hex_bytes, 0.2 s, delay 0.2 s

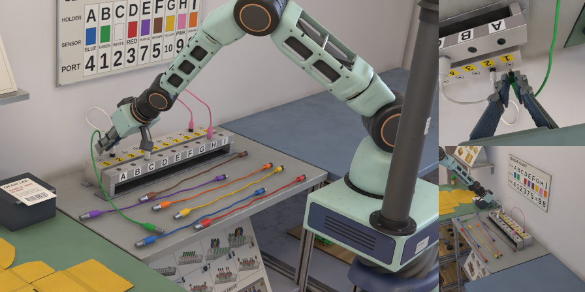R -219 747 1697, -52 72 47, -67 1 -74, 13. Base. Camera 855, 4 39 92, 100 -9 0

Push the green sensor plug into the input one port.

832800838800800800FFF800800800
